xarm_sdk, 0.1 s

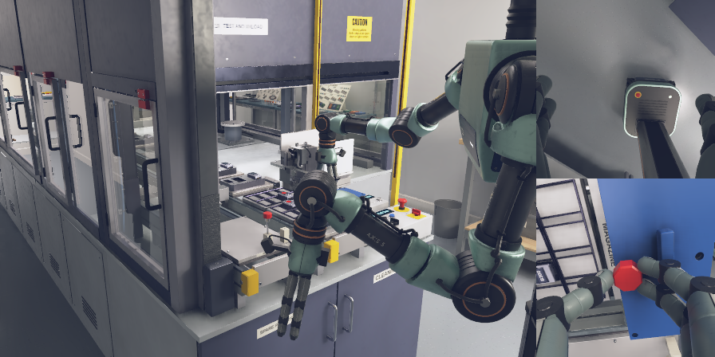R 496 -624 286, 0 1 -100, -74 67 1, 20, tips 0 -19 146, 12 19 147, -12 18 147. L 428 230 310, 13 1 -99, 2 -100 0, 126, tips 0 75 145, 12 -74 147, -12 -74 147. Base. Camera 278 989 798, 25 -92 -29, -97 -26 0
right.set_servo_cartesian([496.3, -624.4, 286.0, 179.6, 0.1, -132.4])
right.set_gripper_position(134)
right.move_thumb(0.0, -18.7, 146.0)
right.move_index(11.5, 18.9, 146.8)
right.move_middle(-11.5, 17.6, 147.2)
left.set_servo_cartesian([428.2, 229.9, 310.0, -179.8, -7.5, 0.9])
left.set_gripper_position(850)
left.move_thumb(0.0, 75.1, 145.4)
left.move_index(11.5, -74.1, 146.5)
left.move_middle(-11.5, -74.1, 146.5)
base.move(0.0, 0.0, 0.0)

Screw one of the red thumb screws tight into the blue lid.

right.set_servo_cartesian([495.6, -624.5, 285.6, 179.8, 0.0, -156.6])
right.set_gripper_position(33)
right.move_thumb(0.0, -12.5, 143.4)
right.move_index(11.5, 14.3, 144.8)
right.move_middle(-11.5, 12.6, 145.1)
left.set_servo_cartesian([428.3, 230.0, 309.9, -179.8, -7.5, 0.9])
